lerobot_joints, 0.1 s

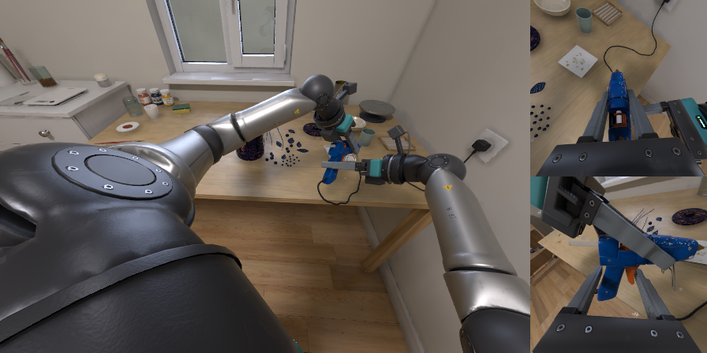R joints 53 -9 -36 53 -104 67 -37, 481 231 137, -2 88 -47, 91 -18 -38, 60. L joints 47 51 -35 99 -119 71 33, 546 228 165, 59 -26 -77, -6 -96 28, 32. Torso joints 180. Camera 64 61 483, 47 53 -70, 75 -66 0
{"right_j1.pos": 52.7, "right_j2.pos": -9.3, "right_j3.pos": -36.5, "right_j4.pos": 53.0, "right_j5.pos": -103.6, "right_j6.pos": 67.3, "right_j7.pos": -36.7, "right_grip.pos": 75, "left_j1.pos": 46.8, "left_j2.pos": 50.8, "left_j3.pos": -34.8, "left_j4.pos": 98.8, "left_j5.pos": -118.8, "left_j6.pos": 71.4, "left_j7.pos": 32.6, "left_grip.pos": 40, "t1.pos": 179.8}

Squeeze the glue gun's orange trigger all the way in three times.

{"right_j1.pos": 52.6, "right_j2.pos": -9.2, "right_j3.pos": -36.6, "right_j4.pos": 53.5, "right_j5.pos": -103.7, "right_j6.pos": 67.4, "right_j7.pos": -36.3, "right_grip.pos": 43, "left_j1.pos": 46.9, "left_j2.pos": 50.8, "left_j3.pos": -34.8, "left_j4.pos": 98.8, "left_j5.pos": -119.0, "left_j6.pos": 71.3, "left_j7.pos": 32.6, "left_grip.pos": 0, "t1.pos": 179.9}
